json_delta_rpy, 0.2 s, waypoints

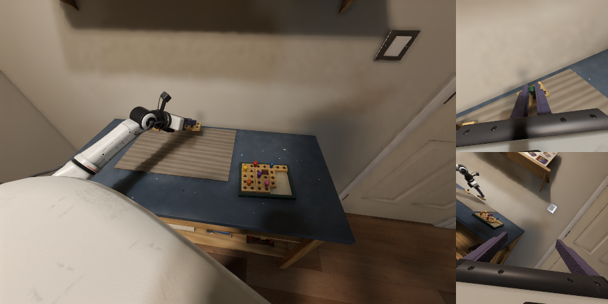R 314 -398 244, 81 58 -7, 56 -72 40, 128. L 571 524 92, 83 7 -56, 9 -100 0, 16. Base. Head 33 46. Camera 138 44 525, 59 38 -71, 54 -84 0

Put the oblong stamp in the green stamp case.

{"right": {"position": {"x": -0.1, "y": 0.6, "z": -0.1}, "rotation": {"roll": 0.0, "pitch": 0.0, "yaw": -0.1}}, "left": {"position": {"x": 0.0, "y": 0.0, "z": 4.0}, "rotation": {"roll": -0.1, "pitch": -0.1, "yaw": 0.0}, "grip": 0.00}}
